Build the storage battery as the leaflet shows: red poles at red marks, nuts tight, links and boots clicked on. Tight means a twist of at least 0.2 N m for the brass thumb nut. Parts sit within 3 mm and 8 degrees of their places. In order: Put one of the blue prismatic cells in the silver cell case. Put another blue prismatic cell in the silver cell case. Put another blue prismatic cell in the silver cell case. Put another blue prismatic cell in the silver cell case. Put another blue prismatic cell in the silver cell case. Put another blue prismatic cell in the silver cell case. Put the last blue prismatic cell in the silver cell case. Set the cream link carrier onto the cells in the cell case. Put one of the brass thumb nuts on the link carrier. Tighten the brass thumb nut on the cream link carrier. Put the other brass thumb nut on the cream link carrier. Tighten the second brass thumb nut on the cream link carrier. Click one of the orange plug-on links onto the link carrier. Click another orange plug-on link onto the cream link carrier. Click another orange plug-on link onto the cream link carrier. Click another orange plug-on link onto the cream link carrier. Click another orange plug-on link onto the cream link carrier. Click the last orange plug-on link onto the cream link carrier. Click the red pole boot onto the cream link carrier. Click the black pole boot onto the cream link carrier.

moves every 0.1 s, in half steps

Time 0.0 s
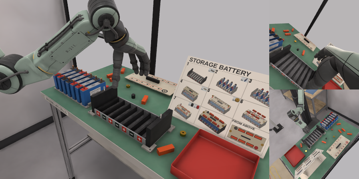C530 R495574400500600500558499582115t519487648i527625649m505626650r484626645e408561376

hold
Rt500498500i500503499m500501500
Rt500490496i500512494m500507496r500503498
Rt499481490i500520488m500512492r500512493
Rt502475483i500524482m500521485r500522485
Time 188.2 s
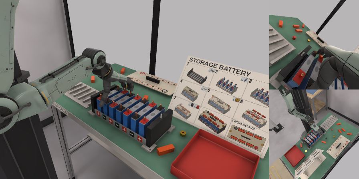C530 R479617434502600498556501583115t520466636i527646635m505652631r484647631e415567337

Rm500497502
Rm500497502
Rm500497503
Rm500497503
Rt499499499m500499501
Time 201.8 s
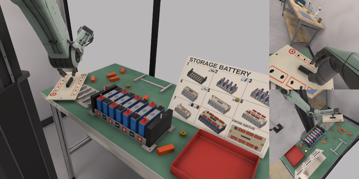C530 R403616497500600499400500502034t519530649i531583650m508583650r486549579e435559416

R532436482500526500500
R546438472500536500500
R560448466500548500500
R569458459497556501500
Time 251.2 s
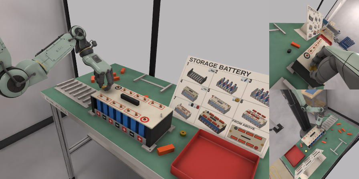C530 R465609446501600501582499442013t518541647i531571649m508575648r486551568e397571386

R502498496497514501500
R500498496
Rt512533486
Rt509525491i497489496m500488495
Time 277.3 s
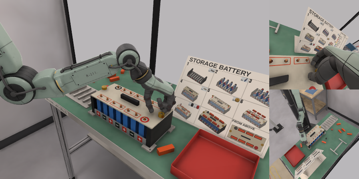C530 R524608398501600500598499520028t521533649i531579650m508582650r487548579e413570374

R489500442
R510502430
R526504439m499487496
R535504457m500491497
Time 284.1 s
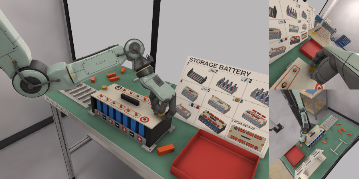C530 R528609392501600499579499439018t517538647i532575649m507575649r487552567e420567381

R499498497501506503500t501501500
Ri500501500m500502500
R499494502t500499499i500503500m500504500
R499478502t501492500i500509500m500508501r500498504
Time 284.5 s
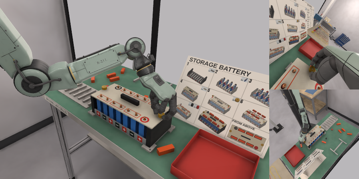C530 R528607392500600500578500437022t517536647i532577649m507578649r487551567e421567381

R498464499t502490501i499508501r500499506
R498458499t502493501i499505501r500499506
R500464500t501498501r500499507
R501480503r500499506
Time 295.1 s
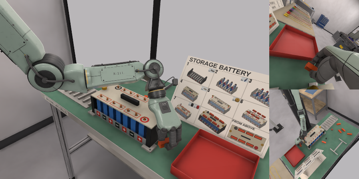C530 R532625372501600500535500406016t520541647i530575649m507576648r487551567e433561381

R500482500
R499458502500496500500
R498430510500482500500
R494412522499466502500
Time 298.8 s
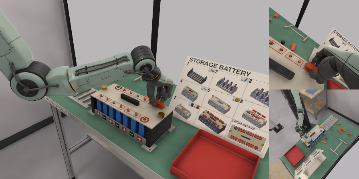C530 R526609413502600502567498574015t520541647i530575649m507576648r487551567e424566375

hold
R500512500t503524491i498486496m500489496r500501500
R500506500t502517494i499490497m500492497r500501499
R500504500t501510497i499494498m500496499
R499500502t501505499i500496499m500498500
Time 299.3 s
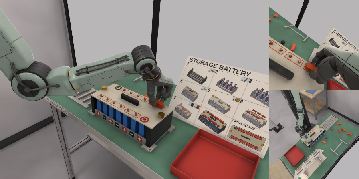C530 R526609413501600501567498574017t520539647i530575649m507576648r487552566e424566375

R498496499t500502500i500498500m500500501
R498492499t500501500i500499500r500500501
R498488499t500499500m501500500r500499502
R500486500i500499499m500500499r500499503
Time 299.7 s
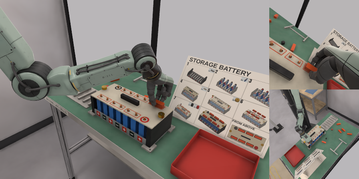C530 R526607413501600501567499574020t519538648i531577650m508578650r487551568e424566375

Rt500498500r500499504
Rt501500501i500499500r500499504
Rt500499500r500499504
Rt500499500m500500501r500499503
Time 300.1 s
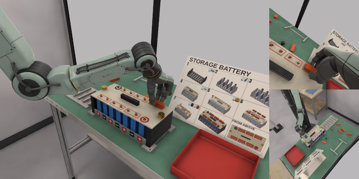C530 R526606413501600501567499574021t520537648i531577650m508578649r487550573e424566375

Rt500499500r500499503
hold
Rr500500502
hold
Rr500500501
hold
R498496499t500499501i500499500r500499501
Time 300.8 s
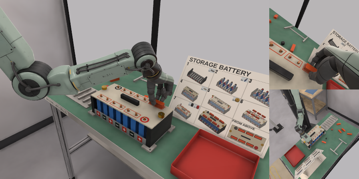C530 R526606413501600501567499574023t520536648i531577650m508578650r487549576e424566375

R498492499t500498501i500501500m501501500r500499502
R500484500t500497500i500503500m501502500r500500503
R500474500
R500470500t500498500m500501500
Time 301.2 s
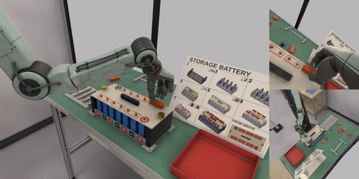C530 R526602413501600501567498574028t519533648i531580650m509580650r487549579e425566375

R500472500
R500480500
hold
hold
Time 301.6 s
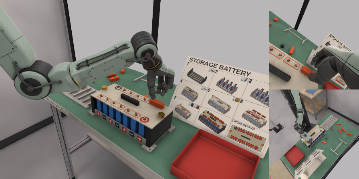C530 R525598413501600501567499574029t519532649i531580650m508580650r487549579e426565375

R490500513500502500500
R476500529500506500500
R454500552500510500500
R436500572500512500500i500501500m500501500
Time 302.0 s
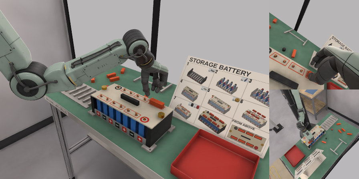C530 R518598422501600501571499570029t519532649i531580650m508580650r487549579e421567377

R425500582500514500500
R420500589500516500500t500499500
R420502589500516500500
R420502589500514500500i500501500
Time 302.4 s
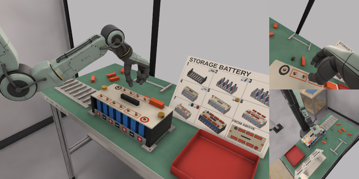C530 R503599439501600500578499562030t519531649i531581650m508581650r487549579e408570380

R422500590502514501500
R422500590502516501500t500499500m500501500
R422500590500516500500
R419502590499514502500
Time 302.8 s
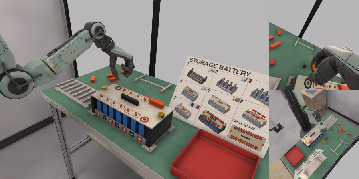C530 R486599459502600500585498552032t519531649i531582650m508582650r487549579e402571383

R419500590501514503500
R422498590502516501500i500501500m500501500
R422500590502516501500
R419502590501514503500t500499500
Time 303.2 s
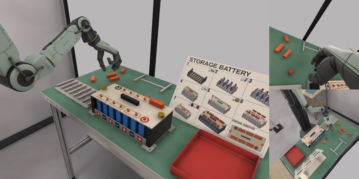C530 R468599479502600500591498541033t519530649i531582650m509583650r487549579e400570392

R419506590501514503500
R420514593500516500500i500501500
R423524590500516500500
R426532585501514503500t500499500m500501500
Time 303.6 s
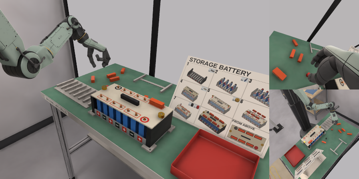C530 R448603502501600500596499528034t519530649i531583650m509583650r487549579e398565407

R432546577501512503500
R440560569502512501500
R454576554502508501500
R468588536502506501500
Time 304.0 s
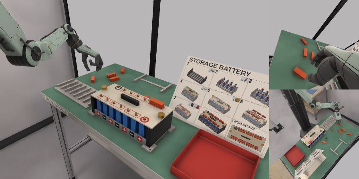C530 R437615515501600499598499521036t519529649i531584650m509584650r487549579e395559420

R483574518
R493546506
R498522499
hold
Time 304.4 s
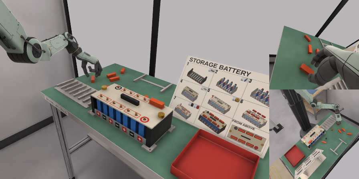C530 R434627518501600500598499519036t519529649i531584650m509584650r487549579e394557423

hold
hold
R501516507500504500500
R500532515500506500500t501501500i500499500m500499500
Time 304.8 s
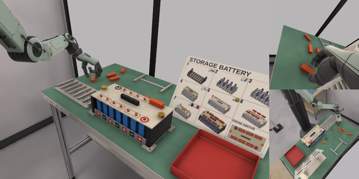C530 R434629519501600500598499517036t519529649i531583650m509584650r487549579e394557424

R500536515500504500500i500498500m500498500
R500534509t500502500i500497500
R501522503500502500500t500505500i500495500m500495500
Rt500508500i500492500m500492500
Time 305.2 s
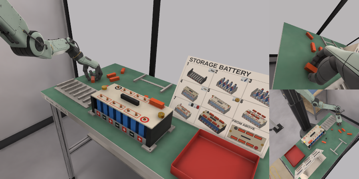C530 R434635521501600500599499516030t519531649i531580650m509581650r487549579e394553430

Rt500511500i500490500m500490500
Rt500511500i500494500m500494500
Rt500501499i500498499m500499499
Rt502515495i498492497m499493496r500500499
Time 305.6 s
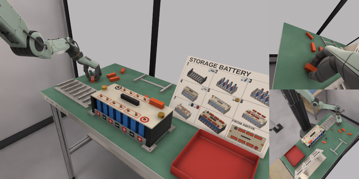C530 R434635521500600500599500515019t519536650i531573651m509574651r487549579e394553430

Rt503528489i497486495m499487494r500500496
R500498500t505539483i497482493m499482492
R500488500i497481493r500500496
R500478500t505537484r500500497
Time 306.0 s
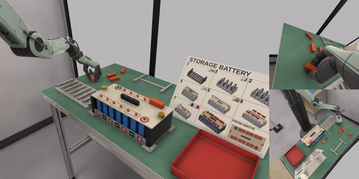C530 R434633521501600500599499515015t519538648i531573650m510573650r487549575e394553429

R501470498m497481491r500500497
R500462500i497480492r500501497
R502464501
R500472500r500501497
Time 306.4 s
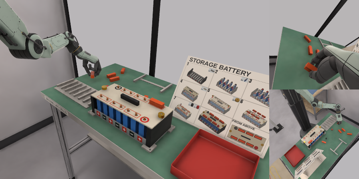C530 R434626521501600500599499515015t519538648i532572650m507573650r487550571e394555427

R500486500
R500496500r500501497
hold
hold
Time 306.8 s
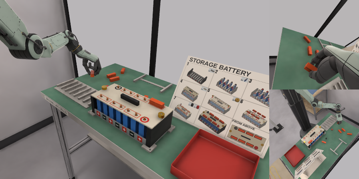C530 R434625521501600500599499515015t519538648i532572650m507573650r487551568e394555427

R501484498
R502464495500498500500
R507448481500496500500
R511436467500494500500
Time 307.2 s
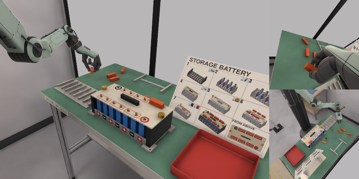C530 R435616518501600500598499518015t519538648i532572650m507573650r487551568e394557424

R516436457499490502500
R522446442499488502500
R527456431498486499500
R531464417498482499500
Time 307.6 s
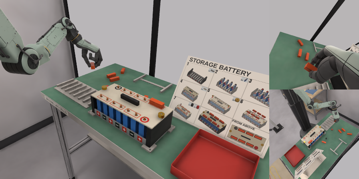C530 R440604505501600500596499528015t519538648i532572650m507573650r487551568e395564411

R537472405500480500500
R540482393500478500500
R541488387498476499500
R542494385498476499500
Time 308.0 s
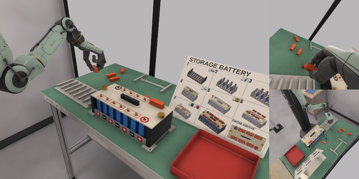C530 R447600484501600501591499542015t519538648i532572650m507573650r487551568e394571389

R543496386498476499500
R542498389498476499500
R538500397500478500500
R536502402500480500500t504536485i495479492r500501500
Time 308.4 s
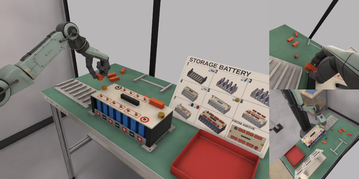C530 R457600457500600501580499560015t519538648i532572650m507573650r487551568e388573371

R534504410498480499500
R532506416498482499500
R530506419498484499500
R529508421498484499500
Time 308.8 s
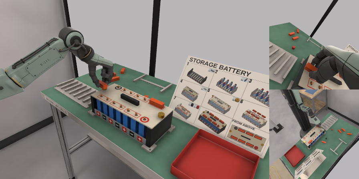C530 R463601440500600501572499570015t519538648i529573650m507573650r487552568e381572364

R528508425498484499500
R520510441498488499500
R516512461498492499500
R507510481497496501500
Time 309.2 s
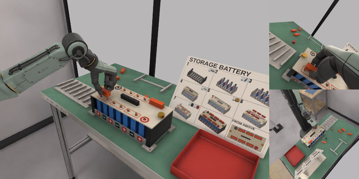C530 R468603426500600501564499577015t519538648i529573650m506573650r487552568e377572365

R502504495
hold
hold
R497504503500498500500
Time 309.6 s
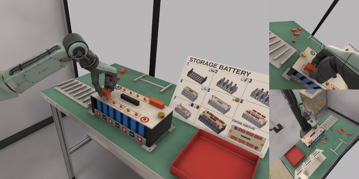C530 R468604426500600500564500577015t519538648i529573650m506573650r487552568e377572365

R496508505500496500500
Rt503536485i498479491
hold
hold
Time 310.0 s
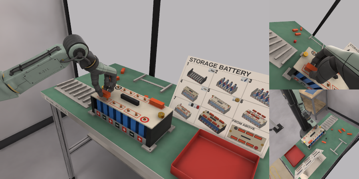C530 R468605427500600500563500578015t518538648i530572650m507573650r487552568e377572365

R501506498502500501500
R501514498504500500500
R500516500
R500516500
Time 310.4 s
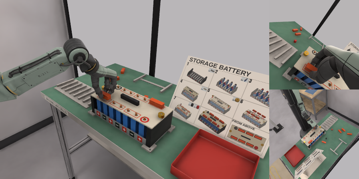C530 R468607426500600502563498578015t518538648i531572650m507573650r487552568e376572365

R500516500
R498516499
R498516499
R500520500
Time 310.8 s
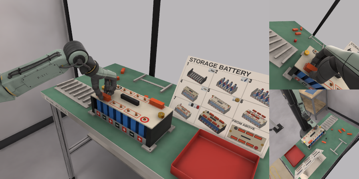C530 R468609426501600503563498578015t518538648i531572650m507573650r487552568e375572365

Rt506537484i497481493
R500522500
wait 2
R500514500t503520494i499490497m500491496
R500508500t500500501i500499500m500499500
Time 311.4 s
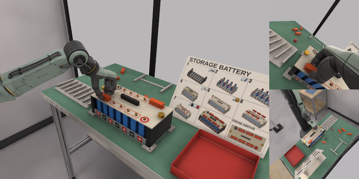C530 R468609426500600502563498578016t518538648i531572650m507573650r487552568e376572365

R500504500t500499500i500501500m500501500
R498502499m499500500
R498496499t500502499m500499500
R498492499i500499500m500499500
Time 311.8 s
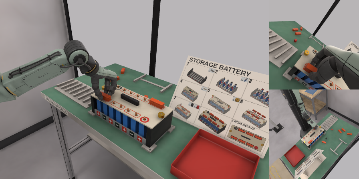C530 R468609427500600502563498578020t518535649i531574650m506574650r487552568e376572365

R500488500t501502500m502499500r500497511
R500488500m502499499
R500492500m501499499r500498508
Rr500500501
